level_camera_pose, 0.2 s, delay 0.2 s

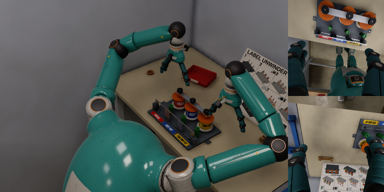R 308 983 1069, 0 100 0, -68 0 73, 126, tips 0 -75 146, 12 74 147, -12 74 147. L 122 977 1361, 0 100 0, 68 0 -73, 126, tips 0 75 145, 12 -74 147, -12 -74 147. Base. Camera 2104, -1 63 78, 100 2 0
R577746517500600500432500573126t500500500i500500500m500500500 L530744590500600500568500427126t500500500i500500500m500500500 B500500500

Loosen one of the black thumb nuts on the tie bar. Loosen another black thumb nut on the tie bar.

L531744590 B539557435
